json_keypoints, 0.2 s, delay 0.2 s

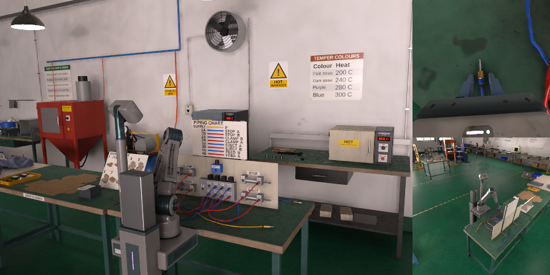R 363 304 835, 40 30 -87, 60 -80 0, 34. Base. Camera -1316 -1062 1625, 85 50 -16, 50 -87 -3
{"arm": {"points": [314.9, 267.3, 939.3, 346.6, 325.2, 835.5, 379.2, 281.8, 835.4]}, "base": [0.0, 0.0, 0.000]}

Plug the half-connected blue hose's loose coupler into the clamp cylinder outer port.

{"arm": {"points": [314.1, 267.3, 938.3, 356.0, 311.6, 834.4, 368.2, 295.4, 834.4]}, "base": [0.1, 0.0, 0.000]}
